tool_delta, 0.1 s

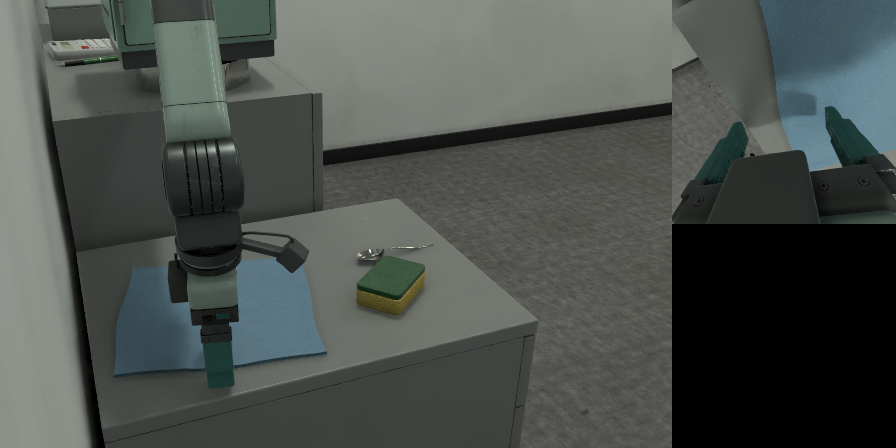R -134 486 678, -2 99 15, -16 -15 98, 94. Camera 524, 0 44 90, 100 0 0

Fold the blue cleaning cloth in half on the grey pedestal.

R500500501500500500460
